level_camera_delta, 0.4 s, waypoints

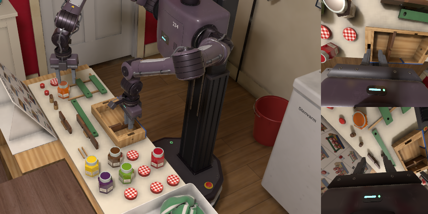R -329 1096 1459, 4 100 -5, 100 -4 3, 51. L -51 1174 1288, -3 100 4, -53 -5 85, 22. Base. Camera 1280, 4 64 77, 100 -7 0

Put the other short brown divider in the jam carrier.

R500540413504447506475 L558474406506500504500 B500500500
